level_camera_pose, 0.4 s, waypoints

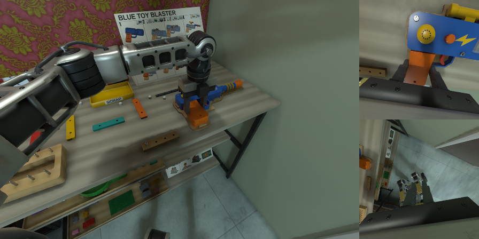R 322 95 138, 0 100 0, 89 0 -46, 15. L 55 341 401, 0 100 1, 92 0 39, 51. Base. Head 12 45. Camera 383, 0 71 71, 100 0 0
R581524284500600500589500454015 L514585350500600501592500539051 B500500500 E500500

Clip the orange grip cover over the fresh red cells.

R581524285500600500589500455015 L514588350500600500592500539044 E498500
